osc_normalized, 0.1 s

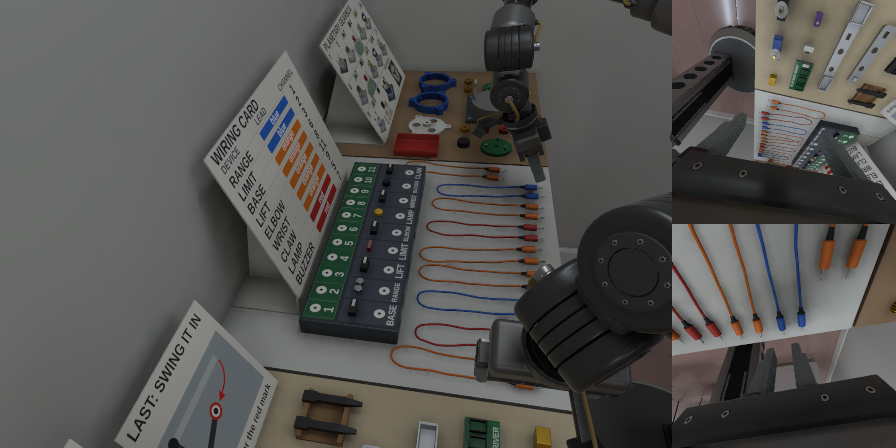R 324 -262 72, -39 -4 -92, 9 -100 0, 22. L 380 392 244, 0 -42 -91, 100 0 0, 100. Base. Camera 469 762 739, 23 -75 -63, -97 -23 -8

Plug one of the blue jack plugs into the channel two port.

[0.007, 0.001, -0.024, -0.003, 0.049, -0.007, 0.60, 0.000, 0.000, 0.000, 0.000, 0.000, 0.000, -0.82, 0.000, 0.000, 0.000]
